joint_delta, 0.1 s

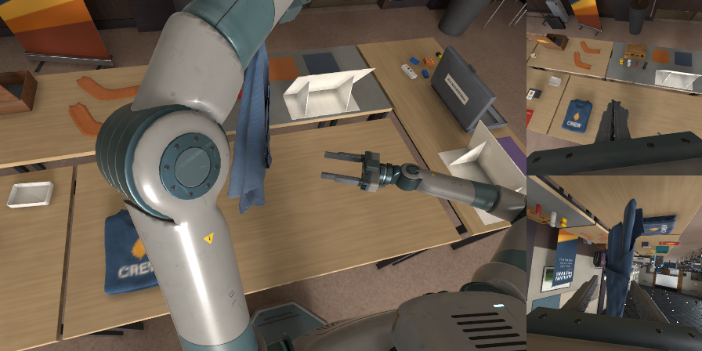R joints 61 68 -82 121 -15 9 -95, 582 -151 470, 45 88 -16, -89 46 2, 75. L joints 147 8 -122 63 -57 89 -119, 682 95 889, 44 15 -88, 33 -94 0, 3. Torso joints 936. Base. Camera 158 228 1253, 47 -18 -86, -23 -97 7

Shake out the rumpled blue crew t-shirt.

R597482399551493384538497 L491467482453502531548501 B500500500
